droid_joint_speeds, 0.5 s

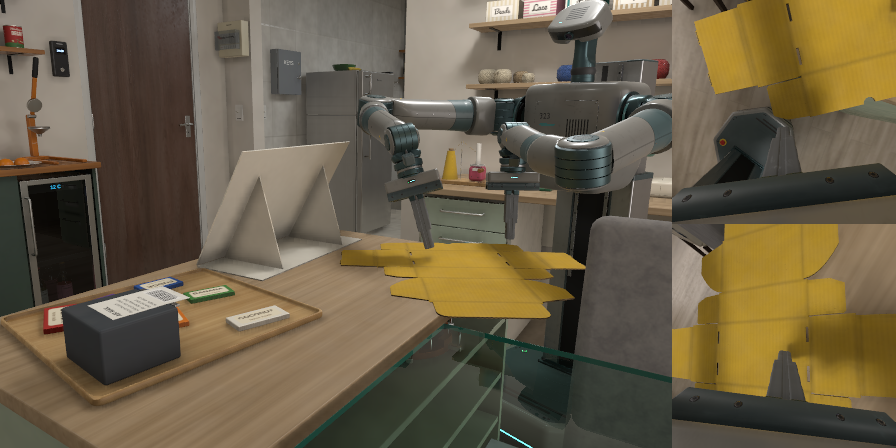R joints 93 27 -102 95 103 -61 23, 621 -23 37, -3 36 -93, 64 -71 -30, 0. L joints 79 8 -89 135 81 -103 173, 339 -1 24, 7 8 -99, 72 -69 0, 0. Torso joints 580. Base. Camera 1507 824 345, -57 -79 -21, -81 59 0

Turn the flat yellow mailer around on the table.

[-0.07, -0.13, -0.01, -0.14, -0.03, 0.04, -0.02, 1.00, 0.08, -0.02, -0.16, -0.19, -0.09, 0.19, -0.27, 1.00, -0.002, 0.000, 0.000, 0.000]
